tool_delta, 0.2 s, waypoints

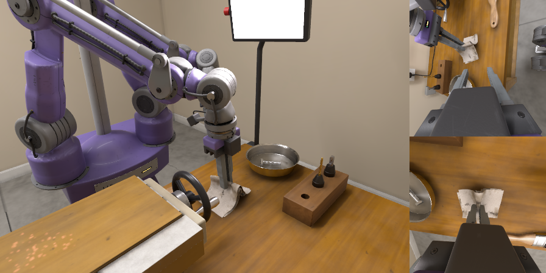R 31 372 514, 6 100 6, -73 8 -68, 7. L 18 316 671, 7 73 -68, -68 53 51, 45. Camera 420, -3 43 90, 100 6 0

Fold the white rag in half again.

R519481477510503522498 L500500500
